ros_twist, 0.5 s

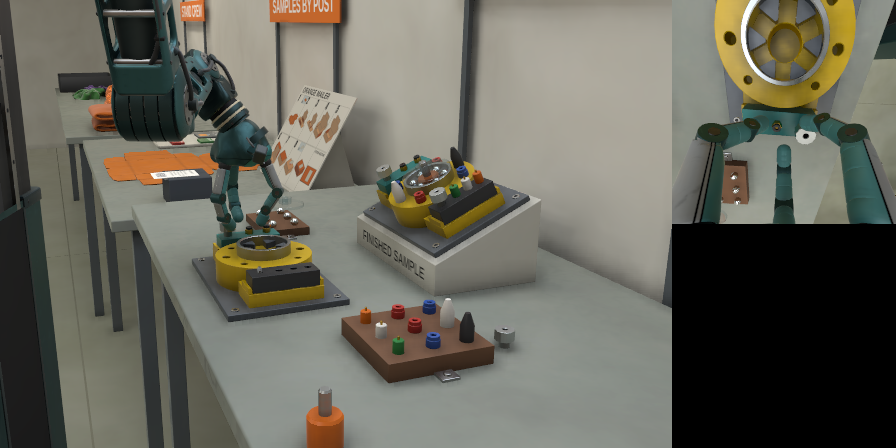R 162 375 83, 0 -1 -100, -100 9 0, 39, tips 0 -29 152, 26 15 153, -21 12 151. Base. Camera 295 -810 400, 2 96 -27, 100 -2 0

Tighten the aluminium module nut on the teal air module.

twist: {linear: {x: -0.035, y: 0.025, z: 0.001}, angular: {x: 0.00, y: 0.00, z: 0.00}}
gripper: {position: 0.042}
thumb: {thumb_x: 0.000, thumb_y: 0.000, thumb_z: 0.000}
index: {index_x: 0.000, index_y: 0.000, index_z: 0.000}
middle: {middle_x: -0.004, middle_y: 0.002, middle_z: 0.001}
cmd_vel: {linear: {x: 0.000, y: 0.000}, angular: {z: 0.000}}
